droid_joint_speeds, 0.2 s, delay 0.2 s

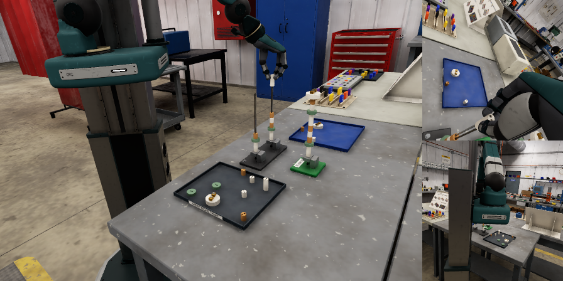R joints -98 34 114 -6 0, -28 549 279, 0 0 -100, -13 99 0, 5, tips 15 35 124, 21 56 125, 4 55 125. Torso joints 827. Base. Camera 882 347 473, -91 -2 -42, 1 100 -8

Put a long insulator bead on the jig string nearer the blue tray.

[0.00, 0.00, 0.00, 0.00, 0.00, 1.00, 0.000, 0.000, 0.000, 0.000, 0.000, 0.000, 0.000, 0.000, 0.000, 0.000, 0.000, 0.000, 0.00]
